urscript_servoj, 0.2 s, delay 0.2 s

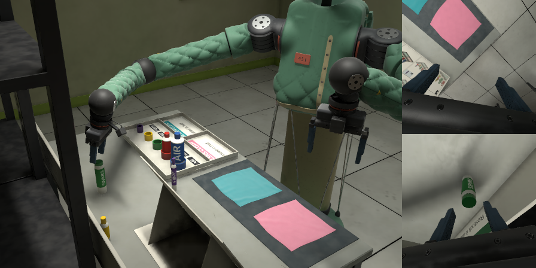R joints 56 57 -51 89 -121 101 -83, 836 -559 155, 5 -21 -98, 97 26 0, 55. L joints 74 40 -55 102 82 -116 57, 783 203 348, 0 0 -100, 0 100 0, 110. Torso joints 644. Base. Camera 1736 300 871, -79 -40 -47, -46 89 1
servoj([0.9845, 0.9978, -0.8831, 1.5448, -2.1032, 1.7576, -1.4571]) # right
rq_move(127) # right
servoj([1.2866, 0.6926, -0.9680, 1.7883, 1.4228, -2.0160, 0.9936]) # left
rq_move(0) # left
set_torso([0.644])
set_base([0.000, 0.000, 0.0000])

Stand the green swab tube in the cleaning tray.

servoj([0.9608, 0.9856, -0.8983, 1.5277, -2.1204, 1.7181, -1.4540]) # right
servoj([1.2866, 0.6916, -0.9685, 1.7861, 1.4222, -2.0158, 0.9926]) # left
